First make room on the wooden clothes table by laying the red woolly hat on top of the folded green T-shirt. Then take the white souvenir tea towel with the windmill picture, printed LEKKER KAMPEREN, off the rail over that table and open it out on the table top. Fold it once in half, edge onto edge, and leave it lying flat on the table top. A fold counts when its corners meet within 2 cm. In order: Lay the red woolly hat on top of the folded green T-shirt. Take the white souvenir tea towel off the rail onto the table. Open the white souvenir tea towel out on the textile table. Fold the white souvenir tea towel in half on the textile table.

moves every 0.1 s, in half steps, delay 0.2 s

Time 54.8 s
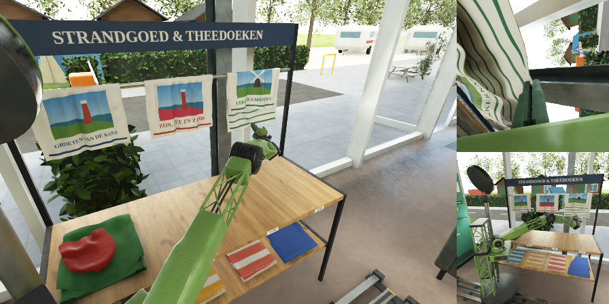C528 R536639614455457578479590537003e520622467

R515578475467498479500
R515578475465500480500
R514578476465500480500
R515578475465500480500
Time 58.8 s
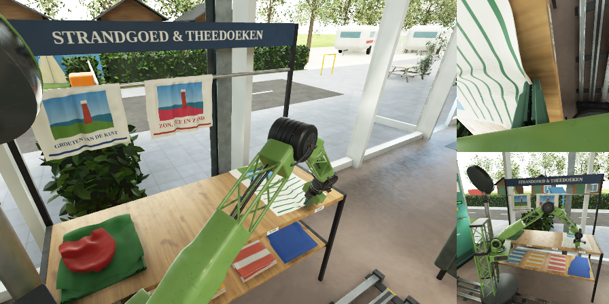C528 R604716499485595527548531418002e552580420

hold
hold
R501494499500500500532
R503488494
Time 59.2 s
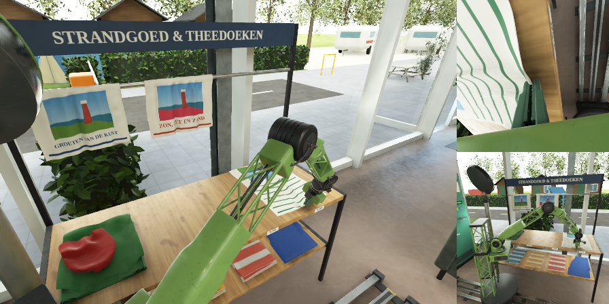C528 R604716499485595527548531418002e552580420

R507486488
R512486481
R517482471
R518472469
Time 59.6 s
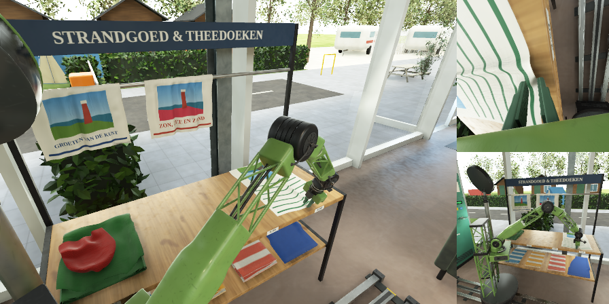C528 R605713497485595527548531418025e552578418

R513452479
R507434490500498500500
R511434495499490499500
R520450492500480497500
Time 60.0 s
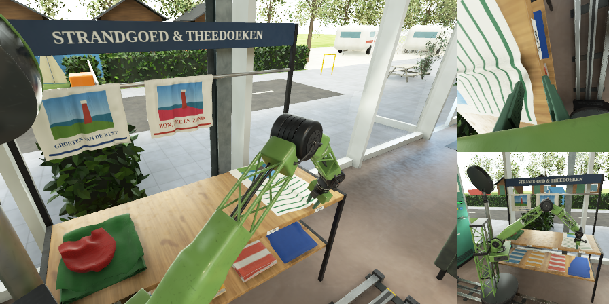C528 R608707492485595527548531418035e552574413

R531474490500472494500
R539490486500466494500
R542500486500464494500
R542500486500464494500
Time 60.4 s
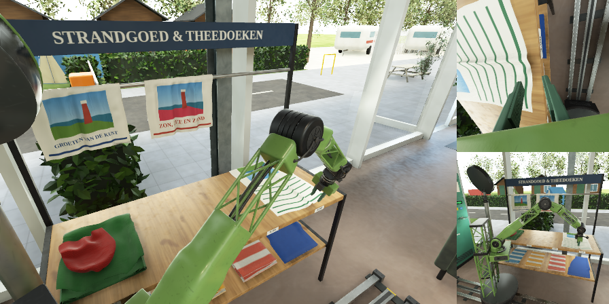C528 R612696490484595525559530425035e552571410

R542498486499464493500
R542502486499464493500
R543500484502462493500
R544498486502462493500
